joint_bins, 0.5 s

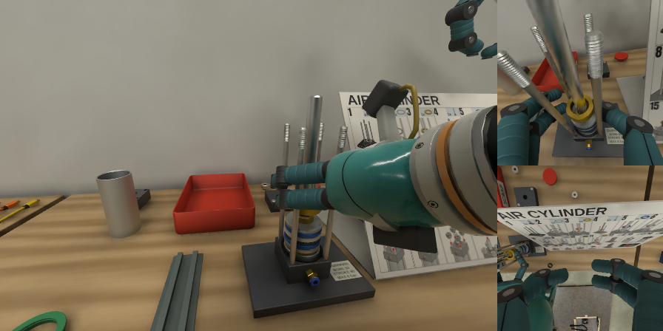R joints 114 86 -90 90 -68 99 -62, 442 -379 306, 0 0 -100, 0 -100 0, 29, tips 0 -24 129, 12 22 130, -12 22 130. L joints 124 -2 -106 100 -120 91 37, 409 -123 128, 86 12 -50, 0 -97 -23, 38, tips 0 25 146, 12 -34 147, -12 -24 149. Torso joints 488. Base. Head -9 17. Camera 200 -14 240, 94 -14 -30, -15 -99 0

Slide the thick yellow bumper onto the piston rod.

128 128 128 128 128 128 128 58 128 128 128 128 128 128 128 128 128 126 127 126 126 126 127 130 46 128 128 128 128 128 128 128 128 128 128 128 128 128 128 128
